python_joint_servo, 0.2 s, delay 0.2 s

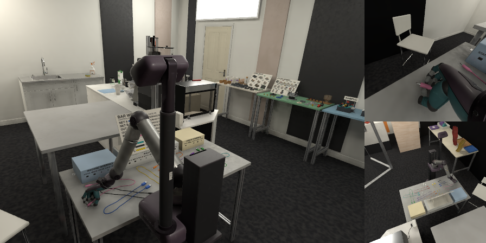R joints -8 56 16 106 -60 -23 55, 474 304 -3, -25 39 -88, 85 53 -1, 10, tips 18 29 106, 18 62 108, 7 45 63, -10 43 56, -22 42 51. Torso joints 705. Base. Camera -643 564 901, 73 -59 -34, -61 -79 4
arm.servo_j([-0.147, 0.978, 0.280, 1.843, -1.054, -0.397, 0.966])
arm.gripper.move(0.010)
arm.move_thumb(0.018, 0.029, 0.106)
arm.move_index(0.018, 0.062, 0.108)
arm.move_middle(0.007, 0.045, 0.063)
arm.move_ring(-0.010, 0.043, 0.056)
arm.move_little(-0.022, 0.042, 0.051)
torso.move(0.705)
base.move(0.000, 0.000, 0.000)

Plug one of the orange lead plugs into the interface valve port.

arm.servo_j([-0.132, 0.969, 0.286, 1.849, -1.075, -0.394, 0.979])
arm.gripper.move(0.013)
arm.move_thumb(0.017, 0.027, 0.107)
arm.move_index(0.017, 0.066, 0.108)
arm.move_middle(0.007, 0.044, 0.073)
arm.move_ring(-0.010, 0.041, 0.063)
arm.move_little(-0.021, 0.039, 0.057)
